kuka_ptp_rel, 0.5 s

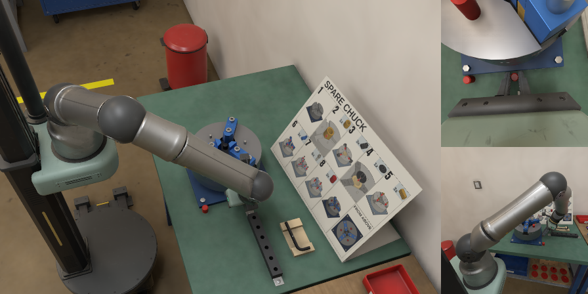R joints 70 54 37 90 -11 61 -124, 448 -312 23, 1 44 -90, 100 -1 0, 17. Torso joints 541. Base. Camera 155 -968 1140, 21 59 -78, 95 -31 1

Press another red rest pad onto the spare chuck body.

PTP_REL {A1 1.46, A2 -6.57, A3 2.60, A4 -0.90, A5 2.91, A6 6.94, A7 0.64}
GRIP(0.0)
